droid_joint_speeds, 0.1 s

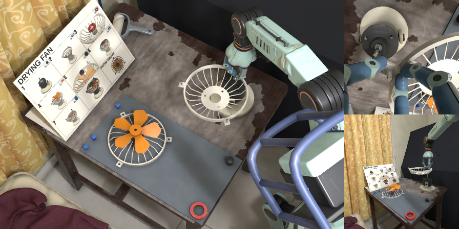R joints 21 9 93 7 69 -109, 430 -148 245, 1 5 -100, 8 100 5, 11, tips 0 -29 146, 4 3 146, -5 3 146. Torso joints 155. Base. Camera -31 670 1664, 32 -35 -88, -76 -65 -2

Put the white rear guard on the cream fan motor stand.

[0.31, 0.25, -0.36, 0.07, 0.18, -0.36, 0.83, 0.000, 0.000, 0.000, 0.000, 0.000, 0.000, 0.000, 0.000, 0.000, 0.000, 0.000, 0.000, 0.00]
